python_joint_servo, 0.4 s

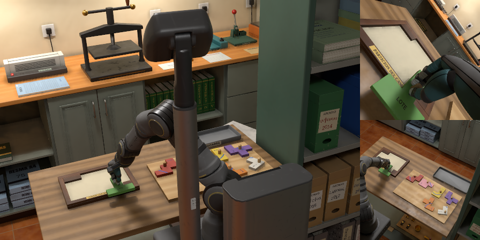R joints -49 32 -28 107 32 7 -12, 525 200 914, 3 1 -100, 98 19 3, 6, tips 12 28 104, 18 45 106, 3 48 105. Torso joints 569. Base. Camera -908 513 1851, 83 -34 -44, -39 -92 -5
arm.servo_j([-0.849, 0.565, -0.491, 1.876, 0.560, 0.118, -0.218])
arm.gripper.move(0.006)
arm.move_thumb(0.012, 0.028, 0.104)
arm.move_index(0.018, 0.045, 0.106)
arm.move_middle(0.003, 0.048, 0.105)
torso.move(0.569)
base.move(0.000, 0.000, 0.000)

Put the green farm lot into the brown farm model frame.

arm.servo_j([-0.928, 0.735, -0.576, 1.626, 0.564, 0.291, -0.086])
arm.gripper.move(0.000)
arm.move_thumb(0.013, 0.035, 0.102)
arm.move_index(0.017, 0.041, 0.104)
arm.move_middle(0.003, 0.047, 0.105)
